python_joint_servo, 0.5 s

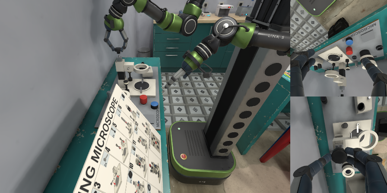R joints -27 21 100 -16 -85 -158, 582 -3 1041, 0 0 -100, -100 -1 0, 29, tips 0 -23 145, 12 23 146, -12 23 146. L joints -25 -48 141 -37 -60 -84, 294 167 963, 38 -32 -87, 64 77 0, 109, tips 0 64 146, 12 -63 147, -12 -62 147. Torso joints 714. Base. Camera 394 696 1279, 6 -78 -62, -100 -6 -2
right.servo_j([-0.465, 0.366, 1.751, -0.288, -1.476, -2.752])
right.gripper.move(0.029)
right.move_thumb(0.000, -0.023, 0.145)
right.move_index(0.012, 0.023, 0.146)
right.move_middle(-0.012, 0.023, 0.146)
left.servo_j([-0.434, -0.834, 2.459, -0.648, -1.055, -1.473])
left.gripper.move(0.109)
left.move_thumb(0.000, 0.064, 0.146)
left.move_index(0.012, -0.063, 0.147)
left.move_middle(-0.012, -0.062, 0.147)
torso.move(0.714)
base.move(0.000, 0.000, 0.000)

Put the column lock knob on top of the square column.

right.servo_j([-0.461, 0.353, 1.717, -0.282, -1.436, -2.741])
right.gripper.move(0.014)
right.move_thumb(0.000, -0.011, 0.141)
right.move_index(0.012, 0.012, 0.143)
right.move_middle(-0.012, 0.013, 0.143)
left.servo_j([-0.433, -0.833, 2.459, -0.647, -1.054, -1.475])
left.move_thumb(0.000, 0.064, 0.145)
left.move_middle(-0.012, -0.063, 0.147)
